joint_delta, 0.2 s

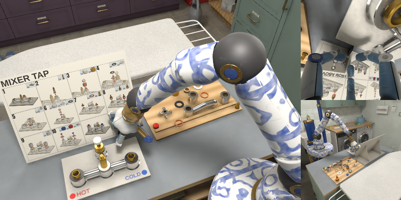R joints -44 32 -3 110 -10 15 -38, 474 342 59, 35 21 -91, -3 98 21, 28, tips 0 -22 132, 19 11 132, -19 11 132. Torso joints 532. Base. Camera -121 432 853, 64 -22 -73, -35 -94 -3

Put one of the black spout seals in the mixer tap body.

R494506494497500498507500t500500500i500500500m500500500
